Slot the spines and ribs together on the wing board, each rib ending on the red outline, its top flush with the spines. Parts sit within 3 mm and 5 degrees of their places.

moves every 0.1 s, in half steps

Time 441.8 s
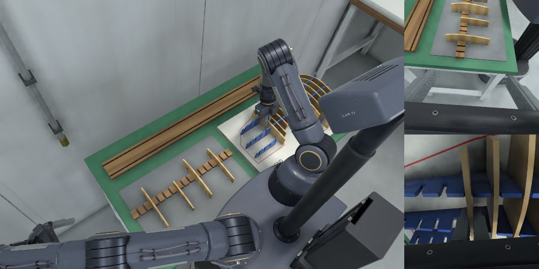C556 R589788459515596479580501560005e565664434 L418747319561564546560500420110e456681290

R502510498
R502508498
R502506500
R502504500
R502504500
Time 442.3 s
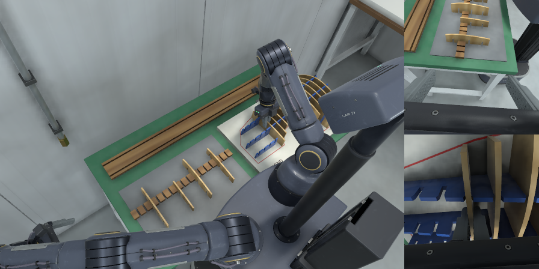C556 R589790459515596479580501560005e565666435 L418747319561564546560500420110e456681290

hold
R502504498
R502504498
R502504498
R502504500
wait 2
R502500500
hold
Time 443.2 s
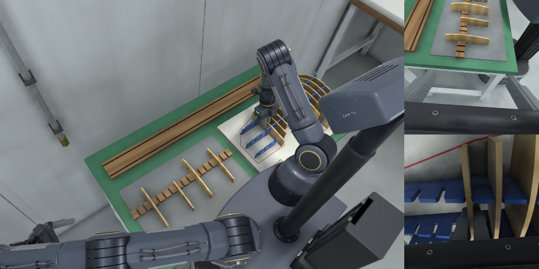C556 R589791459515597479580501560005e565666436 L418747319561564546560500420110e456681290

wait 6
R502500500500500500514
R502500500500500500511
hold
hold
R502496498
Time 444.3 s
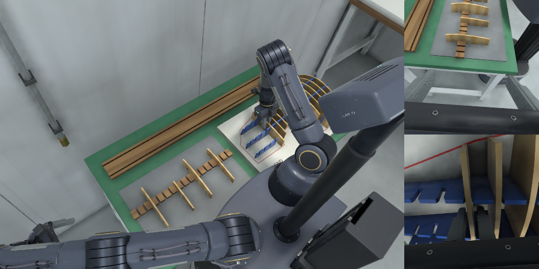C556 R589791459515597479580501560016e564666436 L418747319561564546560500420110e456681290

R502488498
R500476500
R500460500
R497450495
R485450485
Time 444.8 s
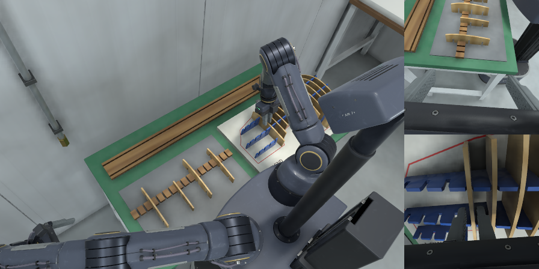C556 R588783459515597479580501560016e566661431 L419747319561564546560500420110e456681290

R467460471500500500505
R446482456
R428498444500500500504e459494451
R422504443e453500450
R419500447500500500503
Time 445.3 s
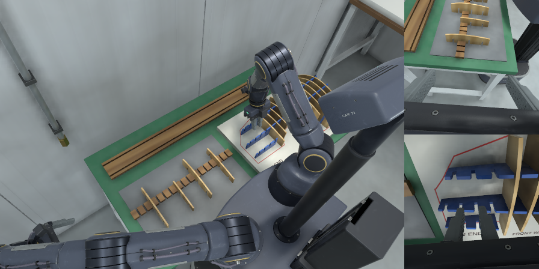C556 R572778447515597479580500560021e558655418 L418747319561564546560500420110e456681290

R421498447
R421498445
R422498441
R424500441498500502503e468504446
R425502440
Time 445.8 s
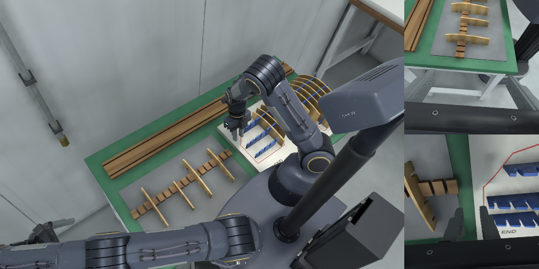C556 R550778432516596479580500560024e549655403 L418747319561564546560500420110e456681290

R425502440
R423502439
R421504439500500500503
R421502437e473516443
R423500437e477516444
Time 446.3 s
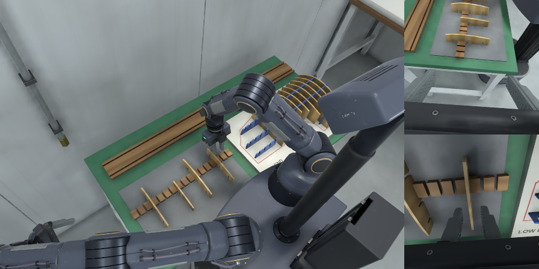C556 R528779415516596479580500560027e542658388 L418747319561564546560500420110e456681290

R425502440e479518453
R426506442500500502503e478522457
R430508443e477526461
R441514451e478528469
R460534467
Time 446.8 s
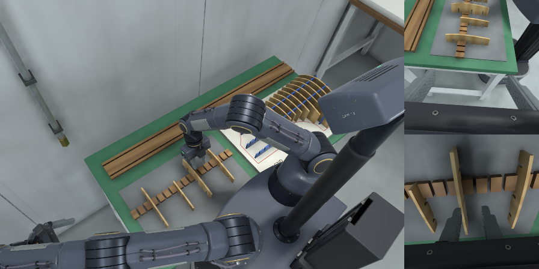C556 R508781399516596479580500560030e536665377 L418747319561564546560500420110e456681290

R483550484
R495554495
R500548500
R502536500
R502522500
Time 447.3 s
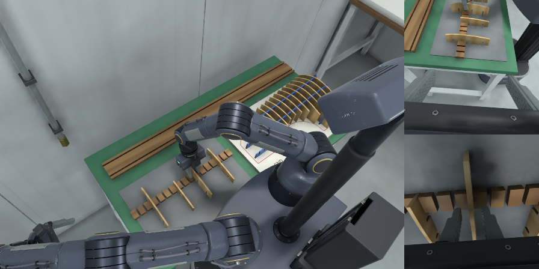C556 R506794397516596479580500560030e530674378 L418747319561564546560500420110e456680290

R502510500
hold
hold
R502498498500500500495
R504502499
R506506499502502502500
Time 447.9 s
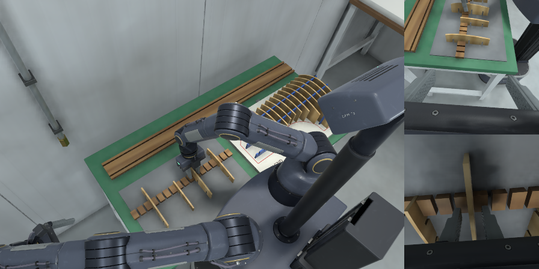C556 R506796397516596479580500560030e529675379 L418747319561564546560500420110e456681290

R506506499502502502505
R502500498500500500500
hold
R502498500500500500488
hold
hold
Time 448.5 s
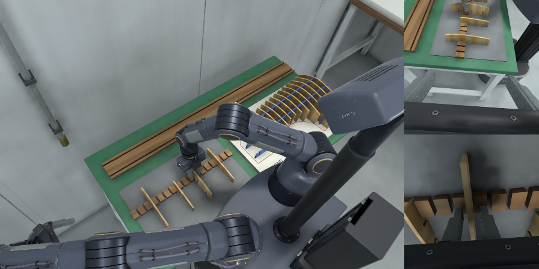C556 R506797397515597479580500560025e529675379 L418747319561564546560500420110e456681290

hold
hold
hold
R502500500500500500487
hold
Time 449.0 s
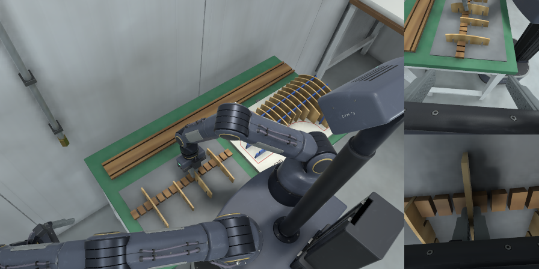C556 R506797397515597479580500560005e529675379 L418747319561564546560500420110e456681290

hold
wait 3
R504488499
R504476499
R502462500e513478486
R502452502e517474485
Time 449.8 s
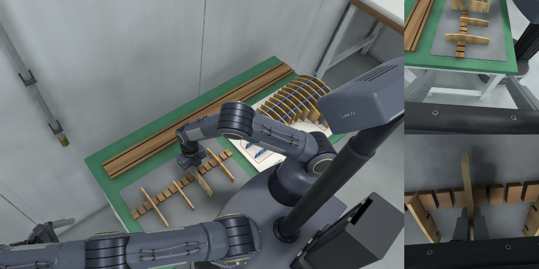C556 R506791397515597479580500560005e531672378 L418747319561564546560500420110e456681290

R509440508e524464491
R520438514e529458498
R541444529e532454511
R563456542e534456523
R577466553e534460532
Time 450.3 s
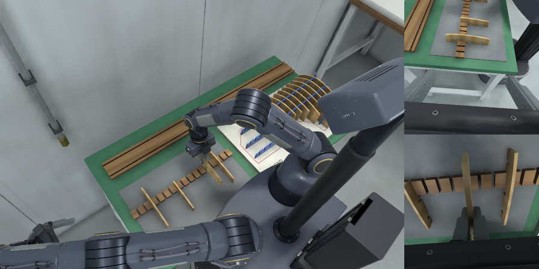C556 R516777404515597479580501560005e540660379 L418747319561564546560500420110e456681290

R584470558500498500500e534466536
R582474560e533470537
R578476559e531474539
R580482559e528480541
R584486560500500500500e528484544
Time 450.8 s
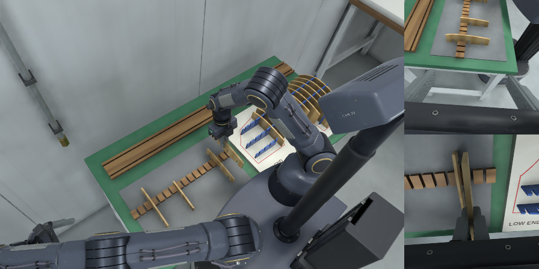C556 R538771421515597479580501560005e549651390 L418747319561564546560500420110e456681290

R585490562e527488548
R581494564e524494550
R581498562e524498550
R584500560e526500550
R582498560e526502552
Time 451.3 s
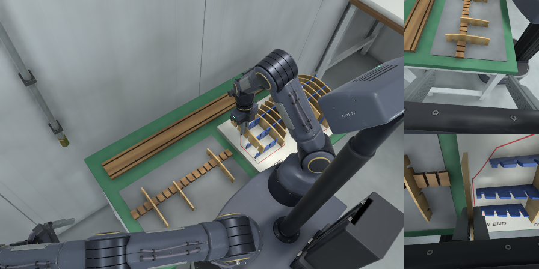C556 R560770437514597479580501560005e557649404 L418747319561564546560500420110e456681290

R581498564e526504552
R576498559
R569498551
R559502543
R550508537
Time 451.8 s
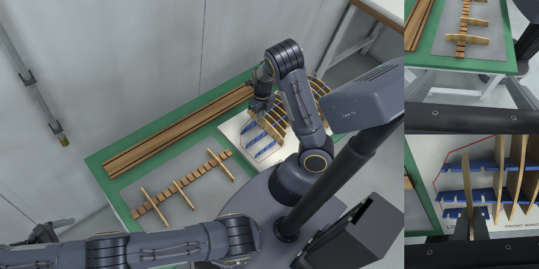C556 R578770451514597479580501560005e565650417 L418747319561564546560500420110e456681290

R534516525
R520522512
R509524504
R504520501
R502512500
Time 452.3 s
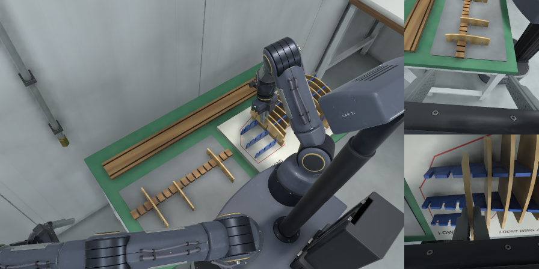C556 R582776454515597479580501560005e566654423 L418747319561564546560500420110e456681290

hold
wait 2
R502500498
R504502499
R504506499
R502508498
